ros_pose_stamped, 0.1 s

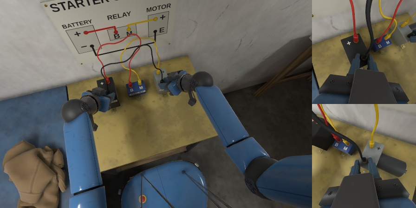R 528 -115 82, 55 35 -76, 54 -84 0, 26. L 532 127 104, 52 -37 -77, -58 -82 0, 26. Base. Camera 174 52 767, 36 -14 -92, -31 -95 2
right_pose: {position: {x: 0.5281, y: -0.1154, z: 0.0819}, orientation: {x: -0.901, y: -0.264, z: -0.332, w: 0.097}}
right_gripper: {position: 0.0260}
left_pose: {position: {x: 0.5321, y: 0.1266, z: 0.1043}, orientation: {x: 0.897, y: -0.285, z: 0.322, w: 0.103}}
left_gripper: {position: 0.0260}
base: {forward: 0.0000, left: 0.0000, turn_left: 0.000}

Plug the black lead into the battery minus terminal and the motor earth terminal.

right_pose: {position: {x: 0.5253, y: -0.1165, z: 0.0836}, orientation: {x: -0.901, y: -0.264, z: -0.331, w: 0.098}}
left_pose: {position: {x: 0.5292, y: 0.1284, z: 0.1060}, orientation: {x: 0.897, y: -0.285, z: 0.322, w: 0.103}}
base: {forward: 0.0000, left: -0.0001, turn_left: 0.000}
